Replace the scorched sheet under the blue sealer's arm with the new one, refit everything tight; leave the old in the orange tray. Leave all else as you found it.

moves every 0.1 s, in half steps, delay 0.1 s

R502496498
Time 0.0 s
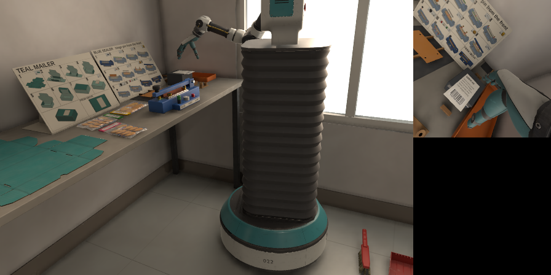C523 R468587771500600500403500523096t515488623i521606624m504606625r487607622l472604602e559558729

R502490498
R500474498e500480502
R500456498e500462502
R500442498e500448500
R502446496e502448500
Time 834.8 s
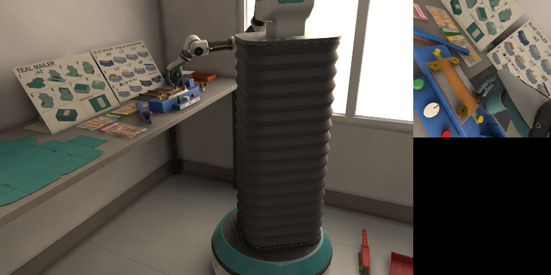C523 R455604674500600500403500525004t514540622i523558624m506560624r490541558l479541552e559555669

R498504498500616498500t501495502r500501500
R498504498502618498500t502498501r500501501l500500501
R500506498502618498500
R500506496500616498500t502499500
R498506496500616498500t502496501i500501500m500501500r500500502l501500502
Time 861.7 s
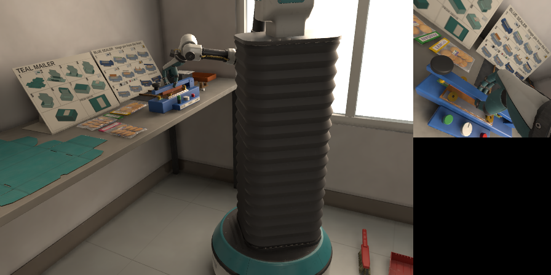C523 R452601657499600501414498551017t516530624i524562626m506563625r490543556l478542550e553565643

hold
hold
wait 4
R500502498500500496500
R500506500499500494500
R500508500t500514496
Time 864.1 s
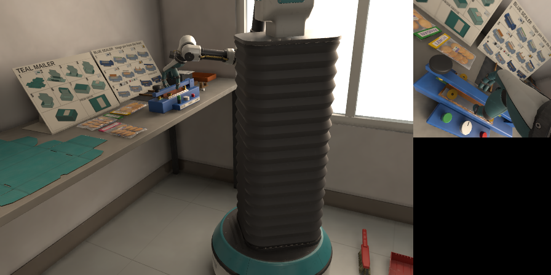C523 R453603658503600500414502551042t515518624i524575625m506575625r490541563l479538558e552565644

Rr500500502
Rr500500502l500501501
hold
R500488498r500499501
R500474498
R500466498
R500470498
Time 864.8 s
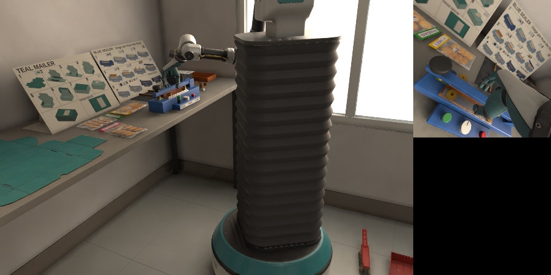C523 R453600658503600500414502551042t515518624i524575625m506575625r490540566l479539559e552564645

R500480498
hold
R500494498
hold
hold
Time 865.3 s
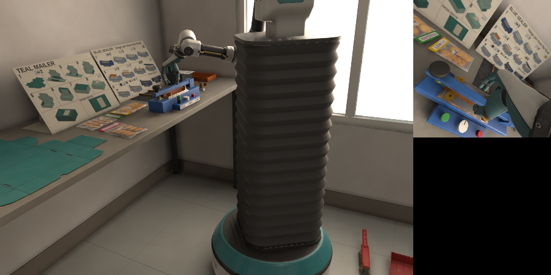C523 R453597658503600500414502551042t515518624i524575625m506575625r490540566l479539559e551564646

hold
Rt500497501i499505501m500496498
Rt500488502i497515502m499481487
Rt500478500i495524500m499473471
Rt500474498i494524497m500474456
Rt500481497i494516497m501486467
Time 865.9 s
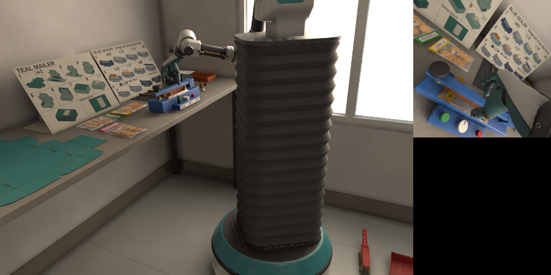C523 R453597658503600500414502551055t515503626i520594627m505552604r490540566l479539559e551564646

hold
Rm500499494
Rm500500495
Rm500501496
hold
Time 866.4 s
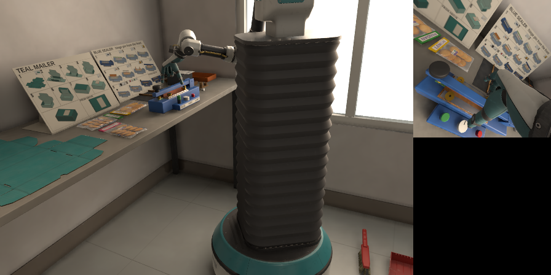C523 R453597658503600500414502551071t515488623i515605624m506543574r490540566l479539559e551564646

hold
R502488502500502500500t500508502i500492502
R505480509500506500500t500516500i500483498
R510482517500514502500t500515499i500484497
R518492528500522500500t500511495i500488491
R526496543502532500500t500509490i501488484
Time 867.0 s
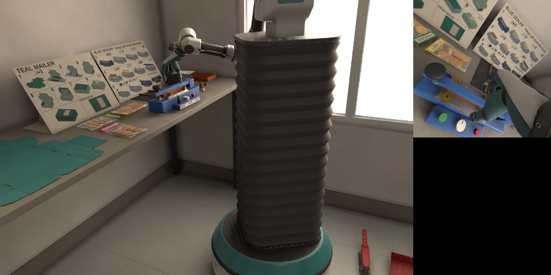C523 R454595660502600500418502556047t515504623i515588622m506544574r490540566l479539559e552564649

R535496557502542500500t501511485i501488487
R544498572500552500500t501511487i501489492
R549498581500560500500t501512491i501492498
R552498585502564500500t499502499i500498499
R552498587502566500500t500503498i501495498m500500498r500501499l500500499
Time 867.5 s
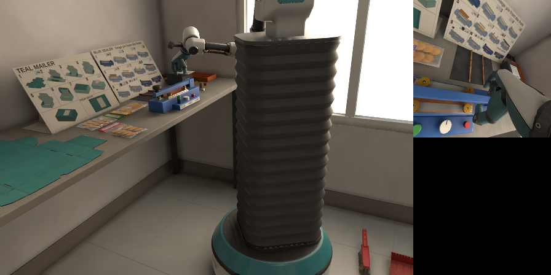C523 R464595677502600499448502585023t516520607i517571608m506544574r490540566l479539559e557558663

R554498589502566500500t500502499i500498500m500499500r500500501l500499500
R554498589502566500500t501504499m500500501r500500501
R552498587502566500500t501503500m500500501l500500501
R550498585500564500500i500498500
R545496578500558500500t501504499i501495498m500500497r500500498l500501498
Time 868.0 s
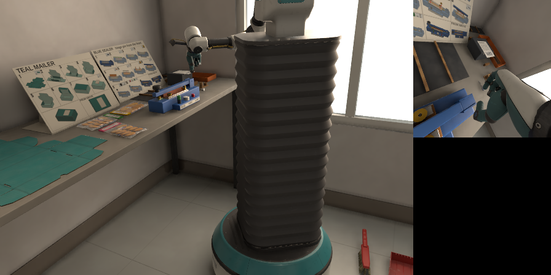C523 R478595700500600499502501600018t517523606i517569608m506544574r490540566l479539560e559545682

R542496570502554498500t500501500i500499500m500500499r500500499l501500500
R536498562502546498500i500502500m500500501
R529504551500540500500m500500502r500500501l500500501
R524522542500532500500
R519542534500526500500
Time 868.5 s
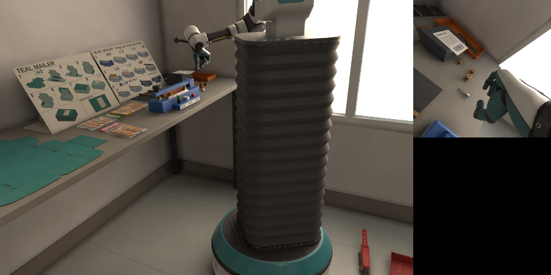C523 R487596716500600499542501591016t517525606i517569607m506543574r490540566l479539560e557534692

R512562519500516500500
R505570509
R502572498
R500564496502500500500
R498548496
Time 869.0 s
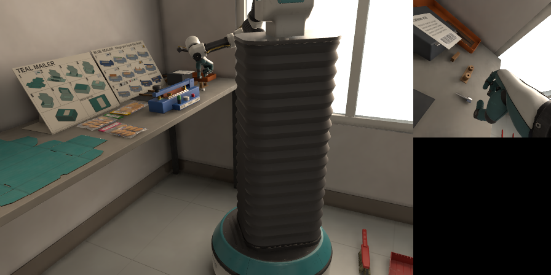C523 R490612720500600499551501586017t517525606i517569607m506543574r490540566l479539560e554546680

R498532496
hold
R500502498
hold
hold
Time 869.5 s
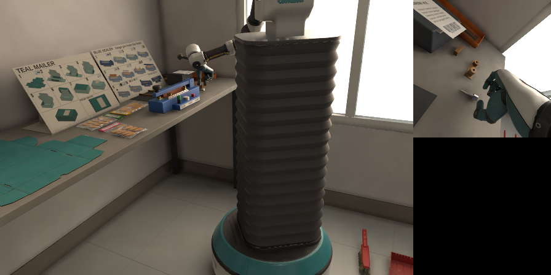C523 R490619720500600499551501586017t517525606i517569607m506543574r490540566l479539560e553549677

hold
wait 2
R500512496
R500526496500502500500
R501534494
R498528496
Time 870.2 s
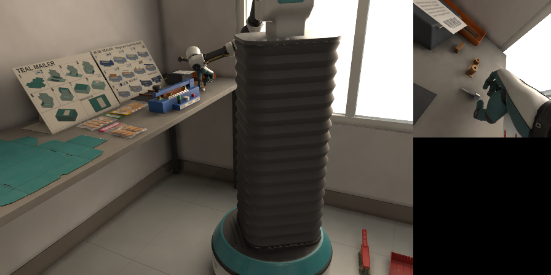C523 R490623720500600499552501586017t517525606i517569607m506543574r490540566l479539560e551551674

R500522496
R500516496
R500508498
hold
hold
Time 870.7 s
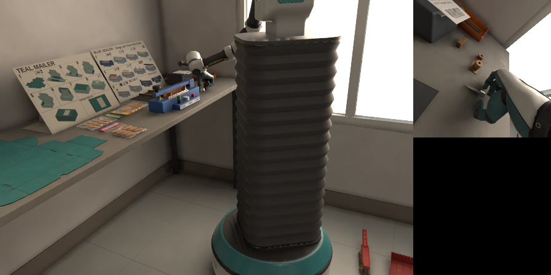C523 R490627719500600499552501586017t517525606i517569607m506543574r490540566l479539560e550553671

Rt500505500i500496501
hold
Rt501504500i501495500
Rt501502500i501495500
Ri501495500
Rt500501500i500495500
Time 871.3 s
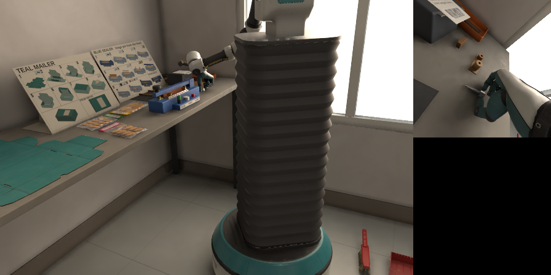C523 R490627719500600499552501586009t518530606i518563608m506543574r490540566l479539560e550553671

Rt500503500i500495500
Rt500503500i500495500
Rt500504500i501495500
Rt500504498i501495497m500500499r500500499l500500499
Rt501510494i502490493m500500497r500500497l500500497
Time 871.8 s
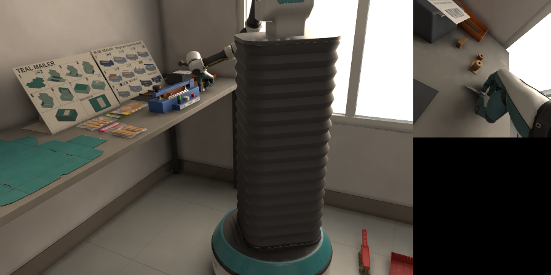C523 R490627719500600499552501586004t517532607i518559609m506543574r490540566l479539560e550553671

Rt502515491i503486490l501500497
Rt502514492m500500497r500500497
Rt502515493i503485492m500500497r500500497l501501498
Rm500500497l501500498
R500490498m500500497r500500497l500500498
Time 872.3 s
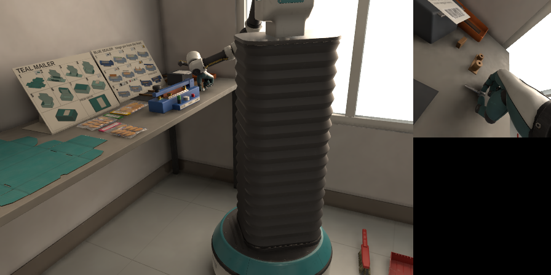C523 R490627719500600499552501586002t518534606i518558607m506544570r491540562l479540556e550553671

R500482498i503485491m500500497r500500497l500500498
R500478498
R500476498m500500497r499501497l500501498
R500472498
R498466498
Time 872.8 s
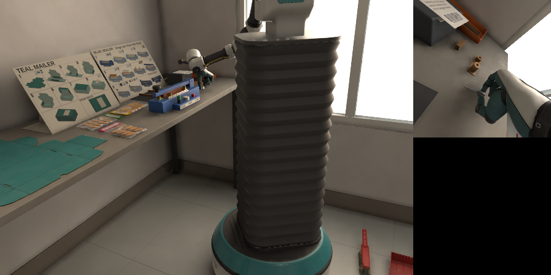C523 R490623719500600499552501586002t518533606i519558608m506544565r490540558l479540553e552551674

R500464498m500501498r500501499l500501499
R500468498
R500480498500500498500
Rm500501499r500502499l500500499
hold
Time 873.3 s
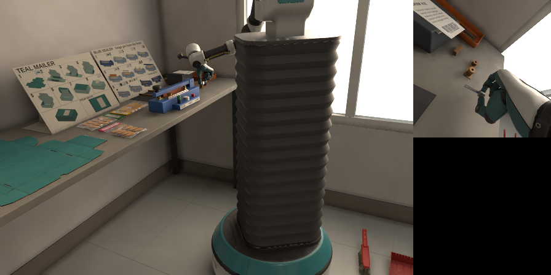C523 R490617719500600499552500586002t518533606i519558608m506545563r490541557l478542552e553549677

R500496498
hold
R500484498
R500464500
R498442498
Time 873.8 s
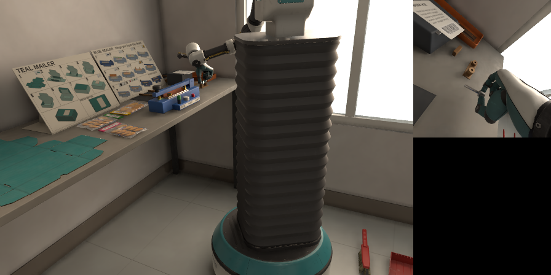C523 R490615719500600500552500586003t518533606i519558608m506545562r490543556l478541551e554547679

R499426494500502502500
R500426482498502504500
R499434464496500504500
R499452444495500508500
R498472430493502509500
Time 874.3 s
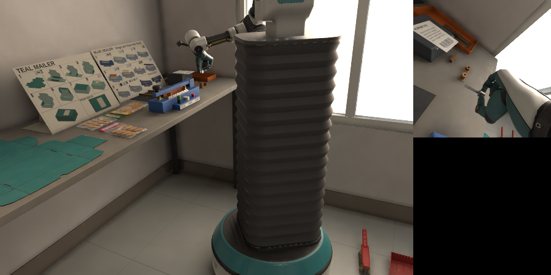C523 R489599713496600498552504585003t518533606i519558608m506545562r490543556l478541551e558536690

R499488424493502511500
R497496419493502511500
R497498419493502511500
R496498417493502513500
R495500421493502513500
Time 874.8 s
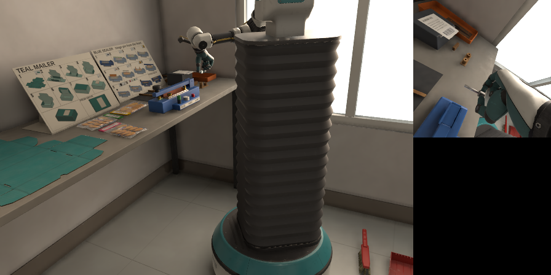C523 R489598694486599493553514584003t518533606i519558608m506545562r490543556l478541551e562543683

R496506429493500511500
R497520442495500508500
R498536458497500506500
R498542474
R499536488500500502500
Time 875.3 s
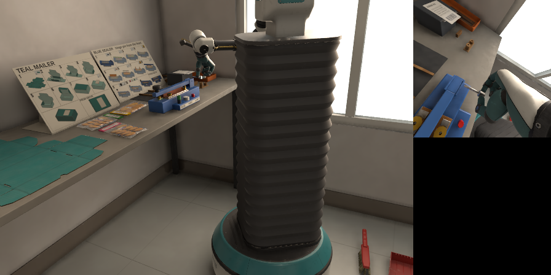C523 R488604681479597489552520583003t518533606i519558608m506545562r490543556l478541551e565555668

R498522496
R500510498
hold
hold
hold
hold
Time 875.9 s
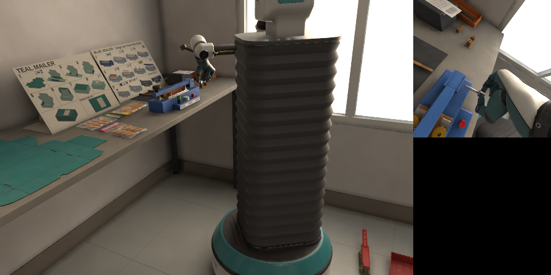C523 R488607681479597489552521583003t518533606i519558608m506545562r490543556l478541551e565556666

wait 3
R498496498
hold
R496496498
hold
hold
R500498498
hold
R498498500
R494498501
R492498501500498500500
R492498501
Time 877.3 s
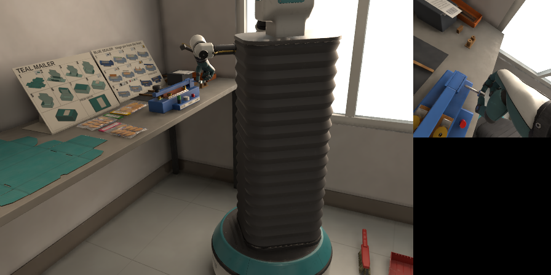C523 R487607681479597489552521583003t518533606i519558608m506545562r490543556l478541551e565556666

hold
R496496500
R496496500
R494498501
hold
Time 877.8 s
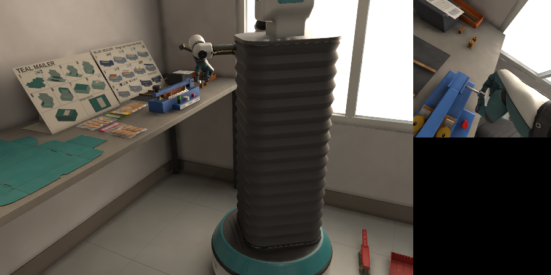C523 R486607682479597489551521583003t518533606i519558608m506545562r490543556l478541551e564556666

hold
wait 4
R496496500
hold
R494496501
R494498501
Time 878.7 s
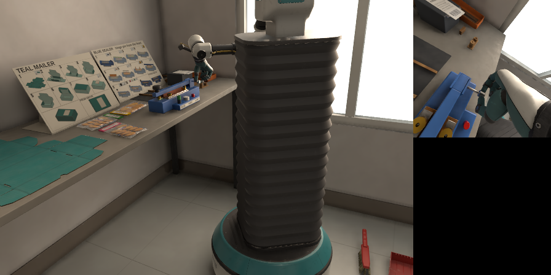C523 R485607682479597489551521583003t518533606i519558608m506545562r490543556l478541551e563556666

hold
hold
hold
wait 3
R494498501
R487496505
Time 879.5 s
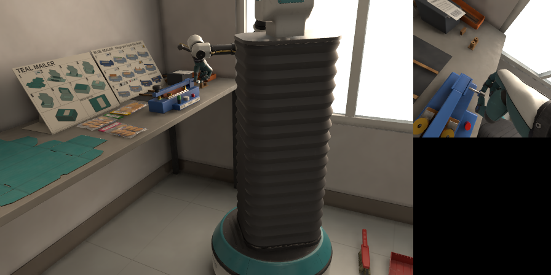C523 R484607683479597489551521583003t518533606i519558608m506545562r490543556l478541551e562556666

R483496506
R483496506
R483498506
R485498507
R485498507
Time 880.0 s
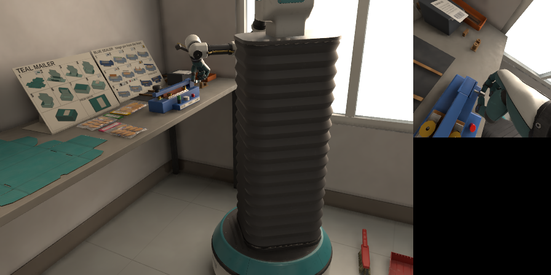C523 R481607685479597489551521583003t518533606i519558608m506545562r490543556l478541551e559556667

R485496507
R487496505
R492498503
R494498501
R494496501
